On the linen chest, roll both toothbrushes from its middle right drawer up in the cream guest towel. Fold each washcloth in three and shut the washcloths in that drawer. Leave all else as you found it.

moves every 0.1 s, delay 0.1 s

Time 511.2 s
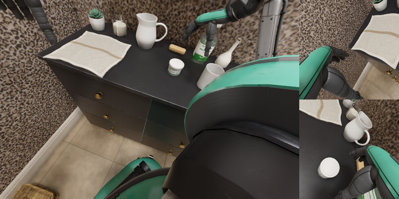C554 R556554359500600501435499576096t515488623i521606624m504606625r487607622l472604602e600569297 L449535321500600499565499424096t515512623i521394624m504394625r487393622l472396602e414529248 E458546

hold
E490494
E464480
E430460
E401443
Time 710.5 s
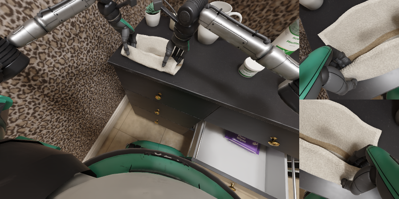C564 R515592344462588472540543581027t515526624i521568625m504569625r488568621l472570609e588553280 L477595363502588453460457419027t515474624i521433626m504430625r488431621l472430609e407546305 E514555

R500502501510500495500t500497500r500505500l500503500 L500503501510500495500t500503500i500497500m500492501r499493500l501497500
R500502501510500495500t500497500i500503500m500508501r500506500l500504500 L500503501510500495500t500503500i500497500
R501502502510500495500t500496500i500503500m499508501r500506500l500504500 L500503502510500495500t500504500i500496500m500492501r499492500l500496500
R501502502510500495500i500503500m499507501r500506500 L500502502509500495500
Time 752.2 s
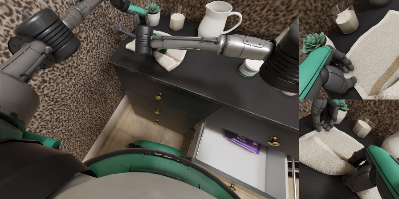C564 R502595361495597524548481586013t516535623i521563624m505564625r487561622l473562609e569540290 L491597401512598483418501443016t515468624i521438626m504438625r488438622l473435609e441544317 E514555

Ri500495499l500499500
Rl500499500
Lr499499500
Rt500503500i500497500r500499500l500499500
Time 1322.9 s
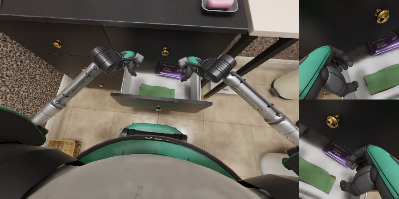C574 R539621320477597494510509599036t515521624i521573626m504572626r488573621l472575609e606580235 L483623326521597490491491401036t515479624i521428625m504428625r487427622l473425609e406586251 E506560

hold
hold
R499497501501500500500 L500497500
R499488501e493496495 L500489500501500500500e506495494
R499479501501500500500e487491490 L500479501e511488489
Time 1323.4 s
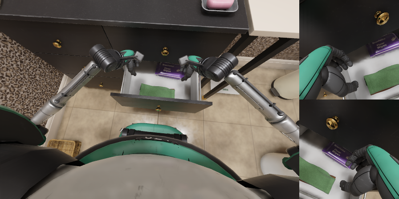C574 R539620320477597494510509599036t515521624i521573626m504572626r488573621l472575609e606580235 L483621326521597489491491401036t515479624i521428625m504428625r487427622l473425609e406586251 E506560

R500472500e484486488 L500472500e513482488
R500474498e484486489 L500474498e513482490
R500477499e485486490 L500477499e512483490
R499483500e485486491 L500483500e512483490
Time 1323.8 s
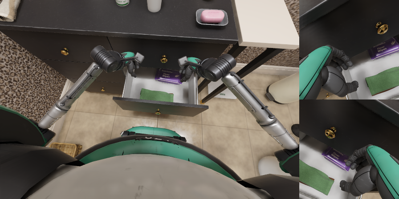C571 R539619325477597495510508599036t515521624i521573626m504572626r488573621l472575609e600585236 L484621331521597490490492401036t515479624i521428625m504428625r487427622l473425609e411590252 E506560

R499491500e485490491 L500492500499500500500e511487490
R500499499e489497493 Le508495493
Re495502497 L500502499
R500501500500499500500
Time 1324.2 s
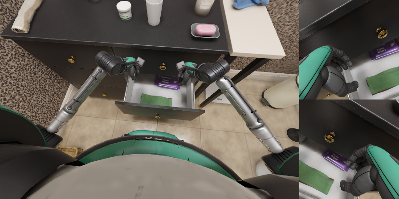C569 R540624328477597495511508599036t515521624i521573626m504572626r488573621l472575609e595590236 L484625334521597489490491401036t515479624i521428625m504428625r487427622l473425609e416593252 E506560

hold
R500498501500500500500
R500495500 L500495500
R500489500 L499489500
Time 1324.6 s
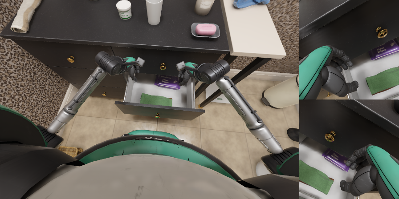C569 R540624328477597494510508599036t515521624i521573626m504572626r488573621l472575609e595590235 L484625334521597489490491401036t515479624i521428625m504428625r487427622l473425609e416593251 E506560

R501480500501500500500t500499500m500501500r500501500l500501500 L498480500501500500500t500501500i500499500m500499500l500499500
R502471501 L498471500501500499500
R503464501501500500500i500501500m500501500r500501500l500502500 L498464501501500499500t500502500i500499500m500498500r500499500l500498500
R503459502501500501500t500499500l500501500 L498459502502500499500t500501500i500499500m500499500
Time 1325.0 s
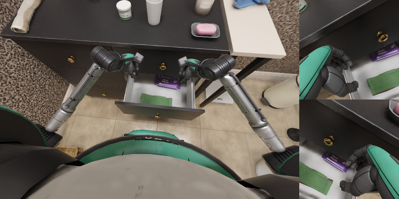C569 R540616328477597495510507599037t515521624i521573626m504573626r488574621l472576609e596589237 L483618334522597491490493401038t515479624i521427625m504427625r487427622l472425609e415593253 E506560

R503456503502500501500t500498500i500502500m500502500r500501500l500501500 L497456503t500502500i500499500m500499500r500498500
R503456503 L497456503502501499500t500501500i500499500l500499500
R503457504502500500500i500502500r500502500l500501500 L497457504502501499500t500502500i500498500m500499500r500498500l500499500
R503458505503500500500t500499500i500501500r500501500l500501500 L497458505503500499500t500501500i500499500m500499500l500499500
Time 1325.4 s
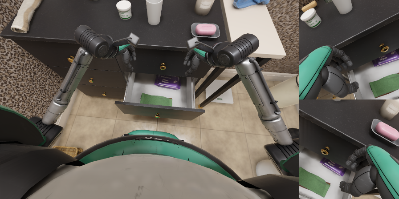C569 R541599329476597498510505599041t515519624i521574626m504575626r488575621l472577609e597587243 L482600335523597493490496401040t515481624i521426625m504426625r487425622l472423609e415591259 E506560

R504459508505500500500t500499500i500501500m500501500r500502500l500502500 L498459508505500499500t500501500i500498500m500498500l500498500
R505461513507500500500r500501500 L498460512507501499500i500499500
R505462519508499499500t500498500i500501500m500502500r500501500l500502500 L498462518507501499500t500502500i500499500r500499500
R505463524508499499500i500501500r500501500 L499463524508500499500i500499500m500499500
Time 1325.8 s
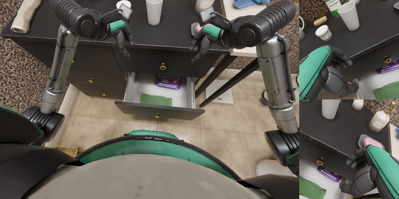C569 R543582332476597505510498599043t515518624i521576626m504576626r487577621l472578609e597584251 L481583339524597500489503401043t515482624i521424625m504424626r487424622l472421609e417588268 E506560

R506466526508500499500i500502500 L500466526508500499500r500498500l500499500
R506470526507500500500i500501500r500501500 L500470526507501499500
R505476522506500500500t500499500i500501500l500501500 L500475522505501500500i500499500m500499500l500499500
R504482517504500500500 L500482516504500500500
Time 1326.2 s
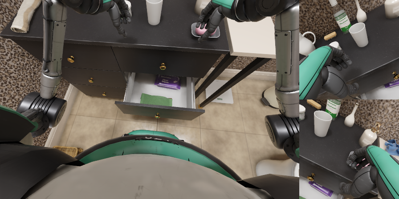C569 R546568343477596515509487599046t515517624i521577626m504577626r487577621l472580609e596580261 L481569349526596510488513402046t515483624i521423625m504423626r487422622l472420609e420584278 E506560

R502489510503500500500 L500489510503500500500
hold
hold
hold
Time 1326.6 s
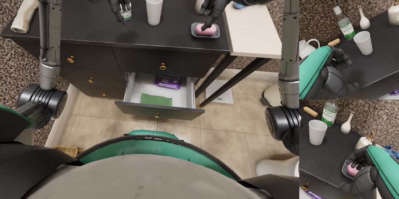C569 R547563348477596519509483598046t515516624i521578626m504577626r487578621l473580609e595578265 L481564355526596514488517402046t515484624i521422625m504422626r487422622l472420609e421581282 E506560

R500500500
E491493
E467472
E435444
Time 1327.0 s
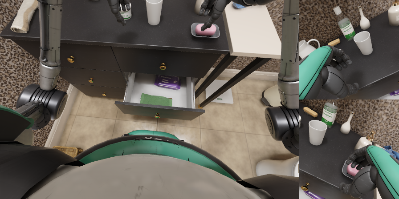C569 R546563348477596519509483598046t515516624i521578626m504577626r487578621l473580609e595578265 L481564354526596514488517402046t515484624i521422625m504422626r487422622l472420609e421582282 E506560

E407419
E396409
E407419
E437445
